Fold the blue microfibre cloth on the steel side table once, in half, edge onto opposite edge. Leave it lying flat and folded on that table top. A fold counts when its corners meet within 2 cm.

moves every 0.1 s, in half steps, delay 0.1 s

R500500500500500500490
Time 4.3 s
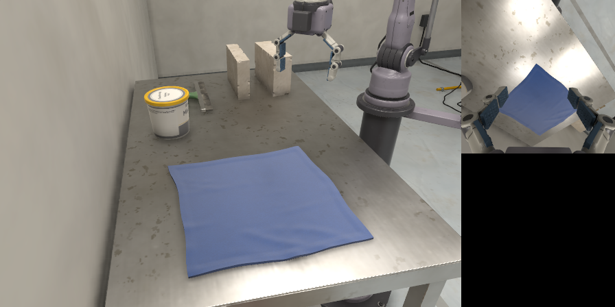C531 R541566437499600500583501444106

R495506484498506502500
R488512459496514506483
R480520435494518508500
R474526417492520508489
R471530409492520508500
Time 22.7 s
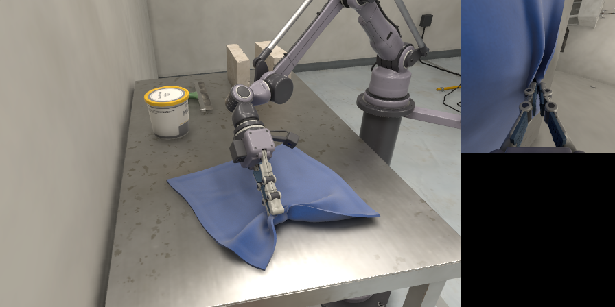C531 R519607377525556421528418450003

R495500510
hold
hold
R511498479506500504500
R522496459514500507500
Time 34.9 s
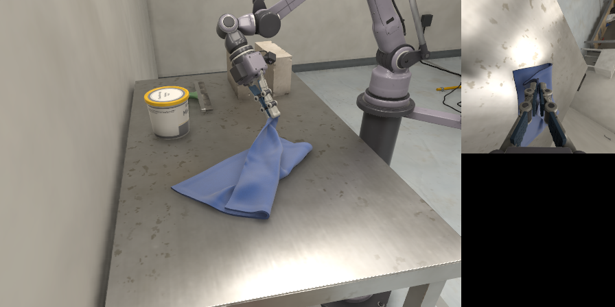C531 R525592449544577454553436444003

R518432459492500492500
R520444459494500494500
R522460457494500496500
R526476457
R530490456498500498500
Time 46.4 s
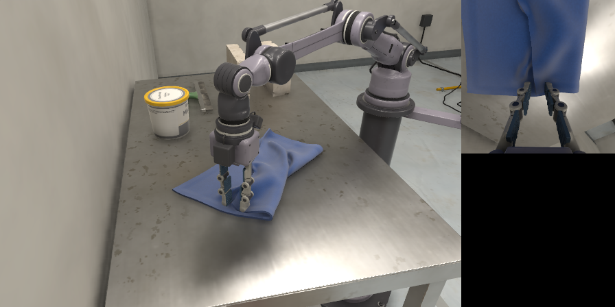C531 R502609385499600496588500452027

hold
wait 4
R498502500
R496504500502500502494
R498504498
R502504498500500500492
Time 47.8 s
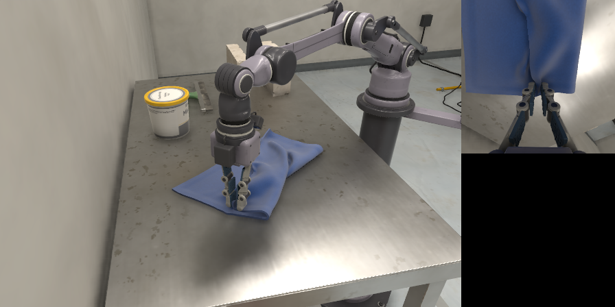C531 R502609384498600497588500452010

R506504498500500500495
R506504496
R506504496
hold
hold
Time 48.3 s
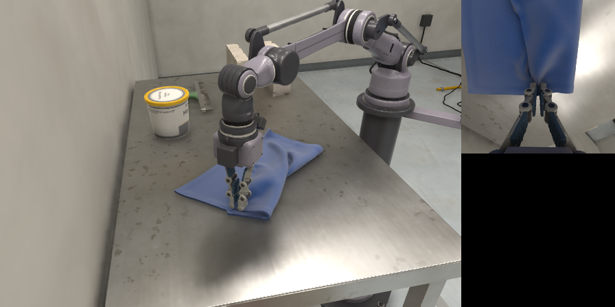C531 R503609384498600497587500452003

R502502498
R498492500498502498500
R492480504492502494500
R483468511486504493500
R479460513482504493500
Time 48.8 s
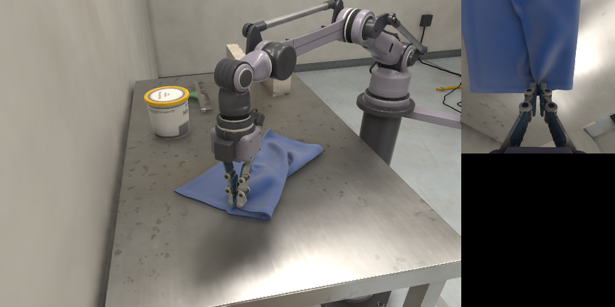C531 R502606384500600493587496451003

R484472509488504495500
hold
hold
hold
hold
R510516491508498504500
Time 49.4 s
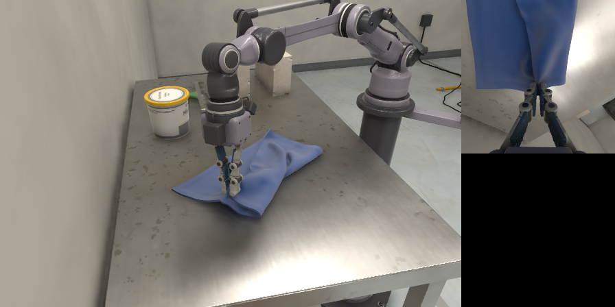C531 R500602386503599487586490449003

R517532485516498507500
R517534485516502507500
R510526491510504505510
R504514498506502504500
hold
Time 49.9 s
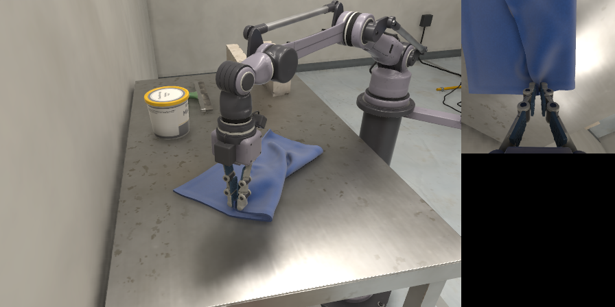C531 R503608383498600497585500448013

hold
hold
R500496500
R500490500
hold
hold
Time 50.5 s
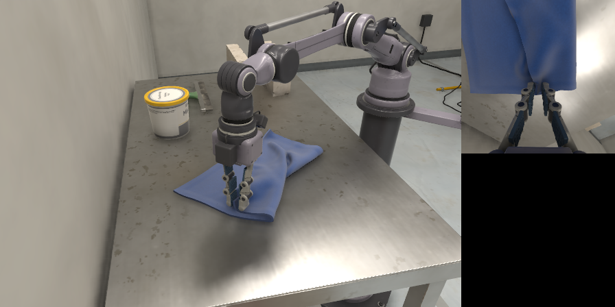C531 R503607383498600498585501448014

hold
R500500500500500500493
R498500500500500500493
R498500500500500500493
R498498502498502500500
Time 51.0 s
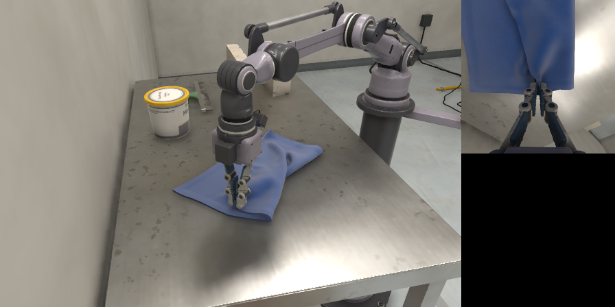C531 R503607383498600498585501448004

R496488504494502496500
R490478507488502495500
R479468511482504493500
R473464515480504493500
R483476511488504495500
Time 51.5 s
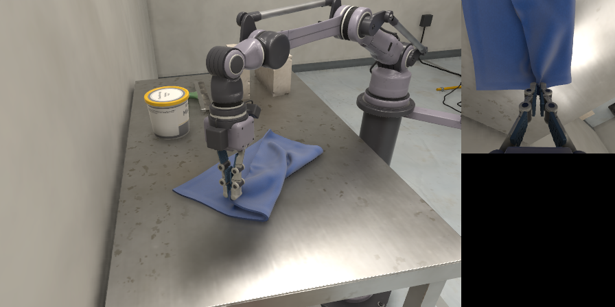C531 R500602385502599487584492446004

R494490504
R500498500
hold
hold
R477498511492504502500
R455494522484508503500
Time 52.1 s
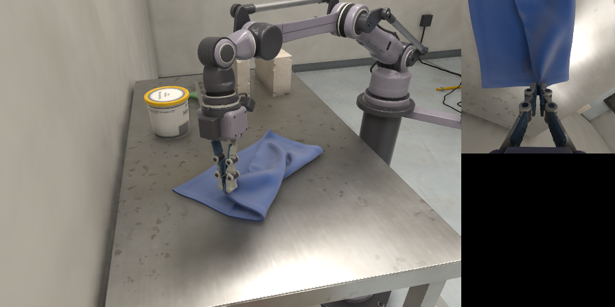C531 R498599386503599483583488445004

R444492531480510503500
R445492527480508503500
R445490527482510503500
R449492525484510503500
R469496518490506503500
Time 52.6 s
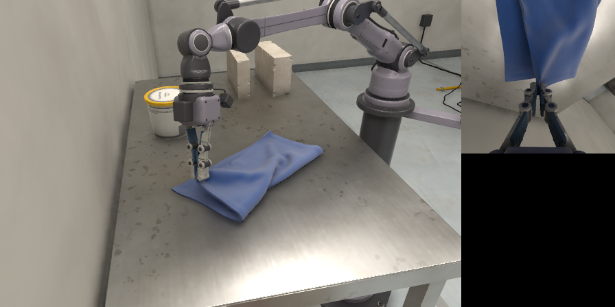C531 R483597394498594467578481441004

R488498507
hold
R500500500
hold
R498502502498502500500
R483506515492508498500
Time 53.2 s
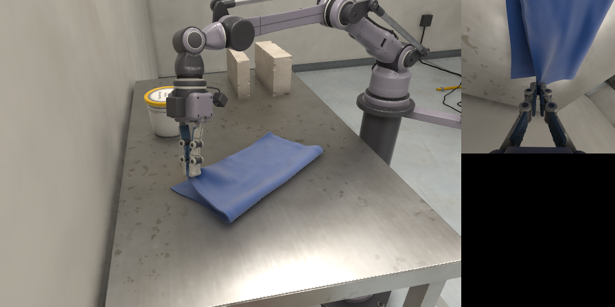C531 R481597395497593464578480440004

R466510530488512497500
R460516530486512495500
R467520522488510497500
R481516513
hold
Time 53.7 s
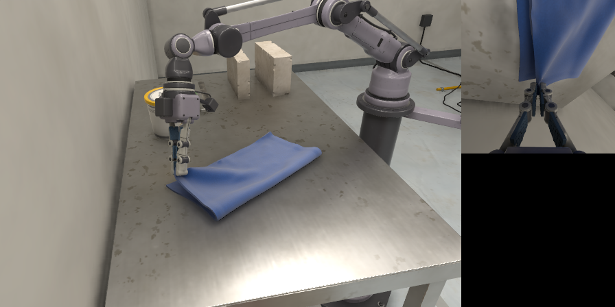C531 R473601401495589455571471436004

hold
hold
R500482506498504498500
R497466512498508496500
R491466517496510496500
R489480515496508498500
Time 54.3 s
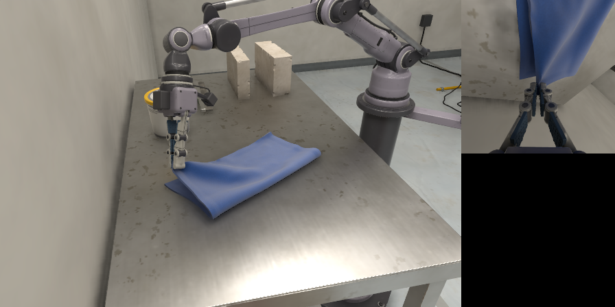C531 R472597403495589454568469434004

R487504513494506498500
R488528507
R492540502
R496538500498500500500
R498524500
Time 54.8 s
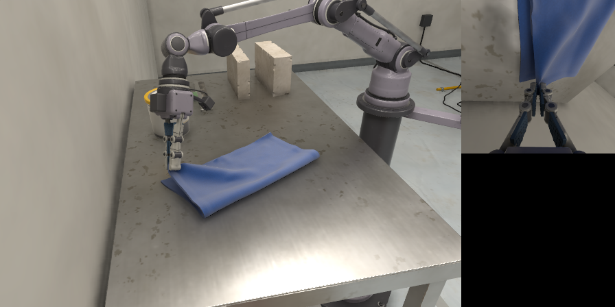C531 R469601405495587451566466432004

hold
hold
R500500500
R498502502
R496508506500504498500
R495516510500508496500
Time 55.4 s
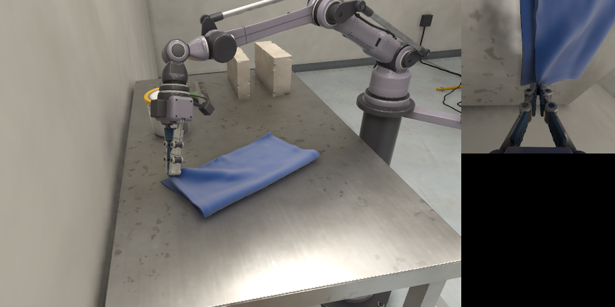C531 R469603405494587451565466432004

R495520510498508496500
R495518510496506496500
R496510506
hold
hold
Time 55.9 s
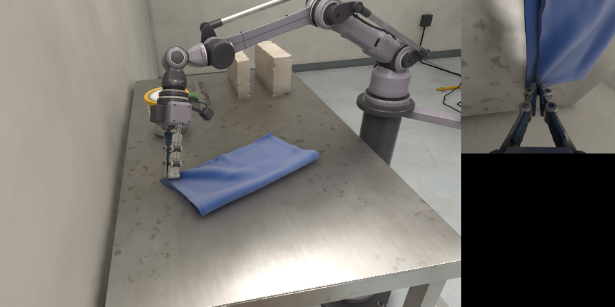C531 R468607408494586449561463430004

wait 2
R500500500504502504510
R498498498513504509500
R498496498521504513500
R496498502527502515500
R492498504527498515500
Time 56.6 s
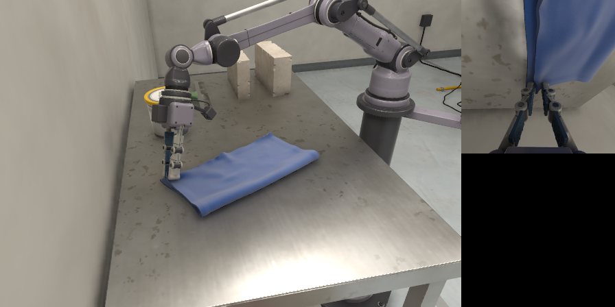C531 R467607407487590459561475425014

R488500505527498515500
R488504505525500513500
R490504505521500511500
R490504505514500507500
R490506505
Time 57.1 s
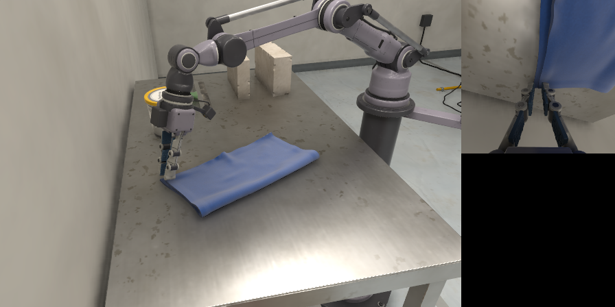C531 R465607409477595479564499423014

R492508504
R494508504
R496510502
R496512502
R498498500
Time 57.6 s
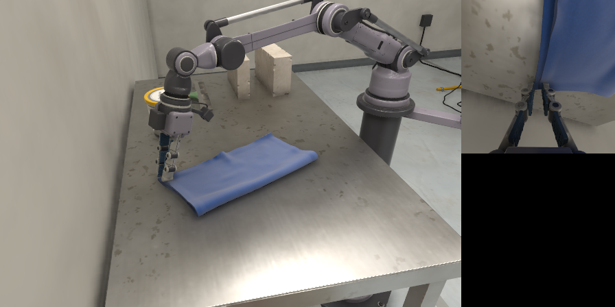C531 R463609409476595481564500423014

hold
R500502500
hold
hold
hold
R500486502
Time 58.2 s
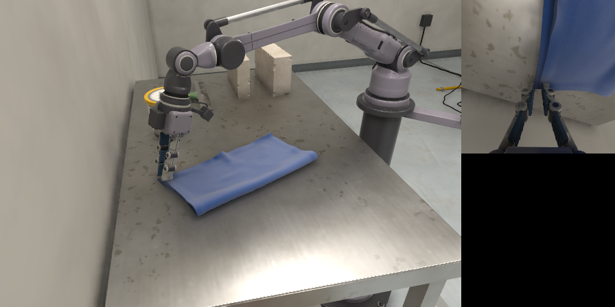C531 R463608409476595481564500423014

R502470504
R504452506
R506446506
R504464504
R502488502
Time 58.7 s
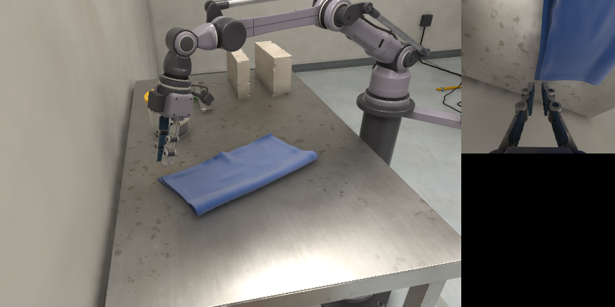C531 R464598411476595481564500423014

hold
R500500500
R504500502500500500503
R527498513504500496503
R553498525506500492492
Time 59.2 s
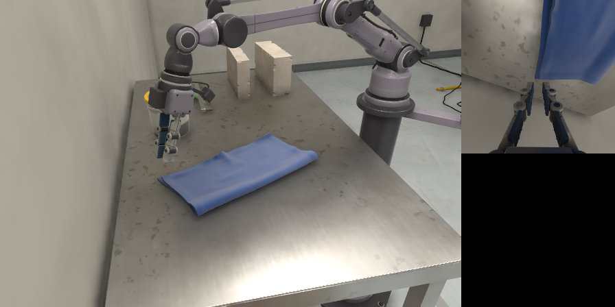C531 R465598411476595481564500423017

R576496538507500490500
R589496545509500489495
R597498547509502489500
R597500547507502490500
R597502549507500490500
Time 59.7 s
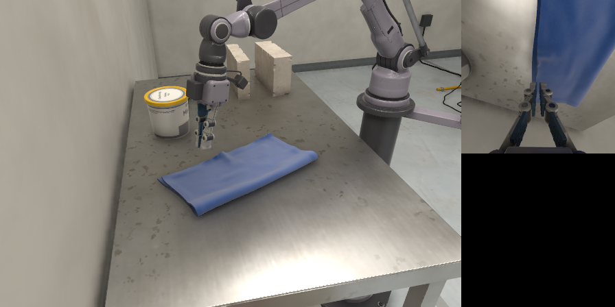C531 R487597422484598488563500422005

R597506549509500487495
R597510547509500487500
R595514547509500487500
R588520543509500489500
R578526538509500489500
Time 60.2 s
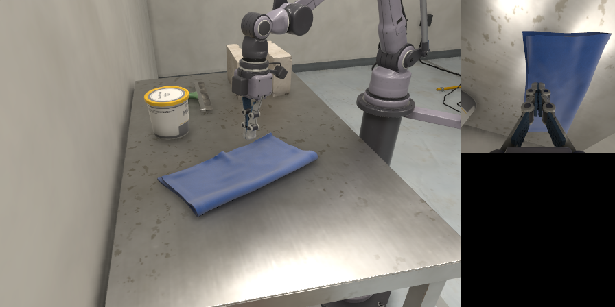C531 R513600435494600495563500422000

R560528529507500490500
R539526520
R521516511502500496500
hold
hold
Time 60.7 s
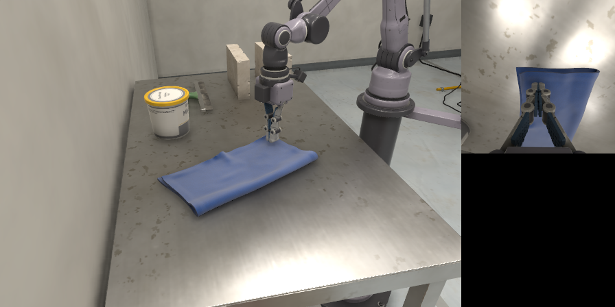C531 R525605441499600500563500422000

hold
hold
hold
R498502504
R498504508
R499506510
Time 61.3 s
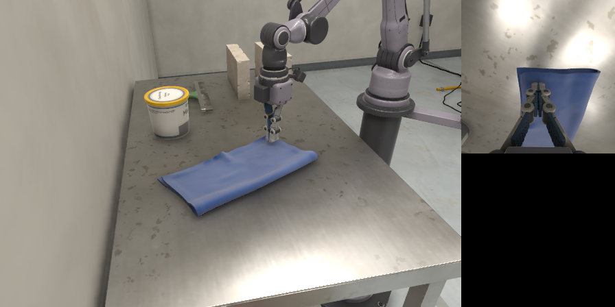C531 R524606442500600500563500422000

R498506508
R497506510
R497504510
R499502510
R499502510
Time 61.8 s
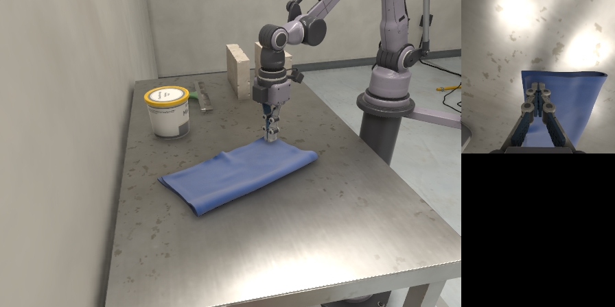C531 R524607444500600500563500422000

R499504512
R499504512
R497502510
R497502510
R497502510
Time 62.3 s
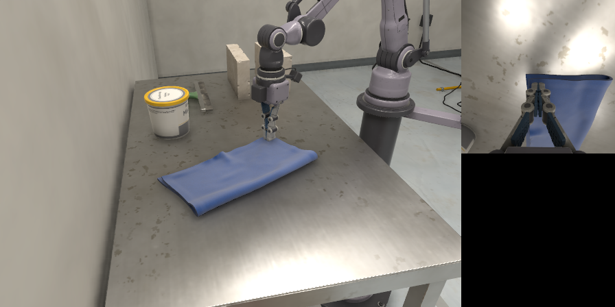C531 R523608447500600500563500422000

R499504510
R497506510
R498508508
R498508504
R500500500
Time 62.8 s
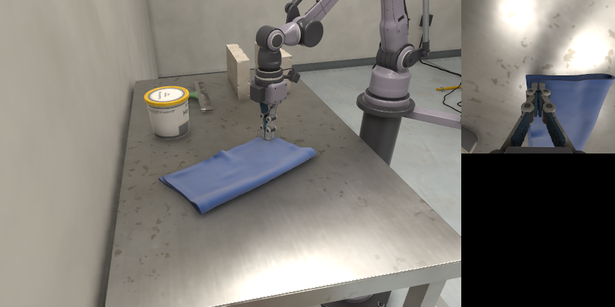C531 R523609450500600500563500422000

hold
hold
R500502500
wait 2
R500498500
R500480502
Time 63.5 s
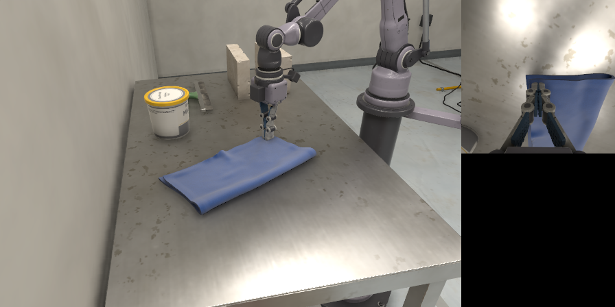C531 R522609450500600500563500422000

R500458502500500500540
R500434500500500500540
R500416498500500500540
R500408500500500500540
R500410500500500500540
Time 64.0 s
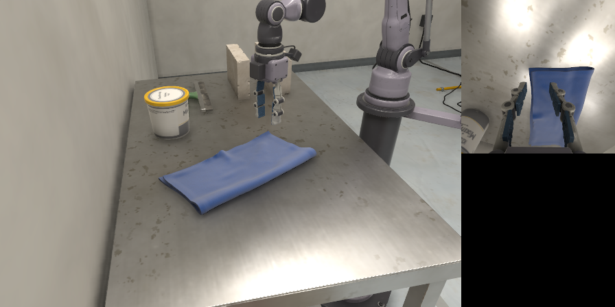C531 R522593450500600500563500422048

R500424500500500500540
R502442500500500500527
R502468500
hold
hold
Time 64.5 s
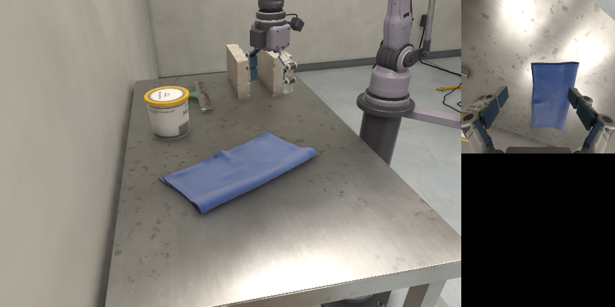C531 R523577450500600500563500422106

hold
hold
hold
hold
hold
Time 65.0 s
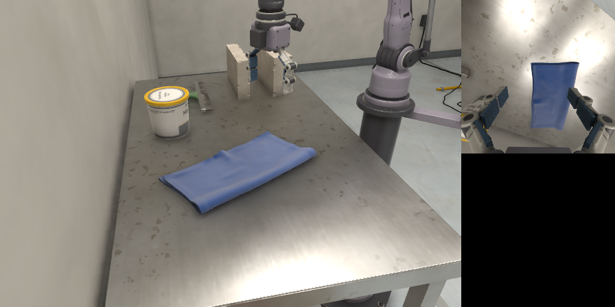C531 R523578450500600500563500422106

hold
hold
hold
hold
hold
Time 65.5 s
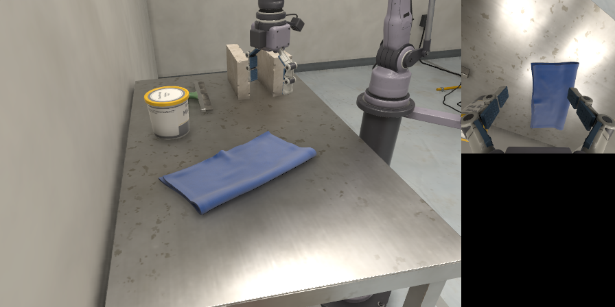C531 R523578450500600500563500422106

done
